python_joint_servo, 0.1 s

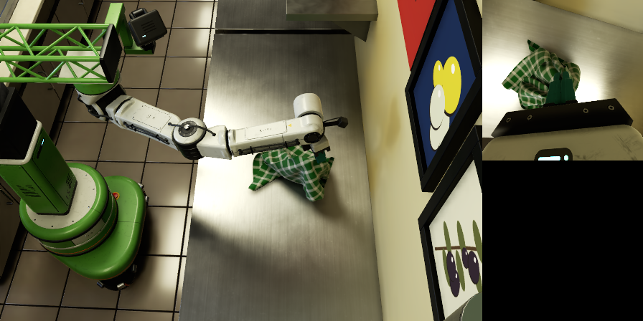R joints 38 99 -84 43 -92 88 -17, 1014 -144 1087, 24 -5 -97, 37 -92 14, 4. Torso joints 381. Camera 870 -967 2339, -7 54 -84, 100 6 -5
arm.servo_j([0.660, 1.733, -1.464, 0.756, -1.610, 1.529, -0.296])
arm.gripper.move(0.004)
torso.move(0.381)

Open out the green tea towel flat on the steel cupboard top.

arm.servo_j([0.697, 1.690, -1.479, 0.709, -1.645, 1.435, -0.279])
arm.gripper.move(0.005)
